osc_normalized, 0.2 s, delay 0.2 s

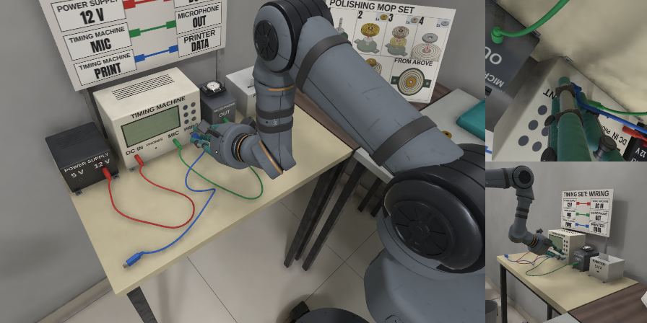R 664 131 52, 87 6 -50, -50 10 -86, 20. Camera 138 429 633, 50 -44 -75, -59 -80 7

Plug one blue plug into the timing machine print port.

[0.009, 0.002, -0.001, 0.000, 0.000, 0.000, 1.00]
